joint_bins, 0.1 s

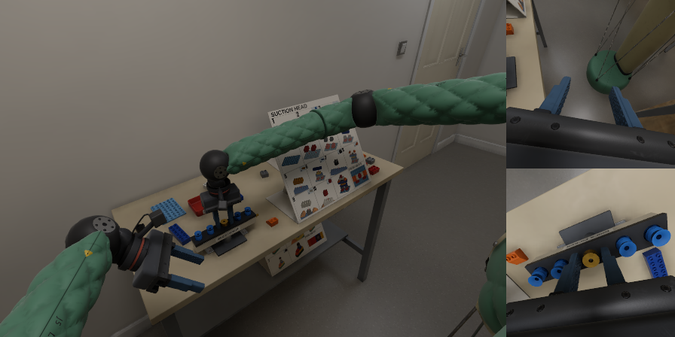R joints 74 7 -93 82 -106 83 -90, 750 206 88, 1 0 -100, 23 97 0, 32. L joints 28 72 -39 111 -58 86 -92, 559 389 189, -37 -67 -64, -87 49 0, 60. Torso joints 795. Base. Camera 183 506 660, 68 -52 -52, -63 -77 -6

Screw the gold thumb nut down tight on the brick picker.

129 128 127 127 131 128 84 75 128 128 128 128 128 128 128 140 126 128 128 128
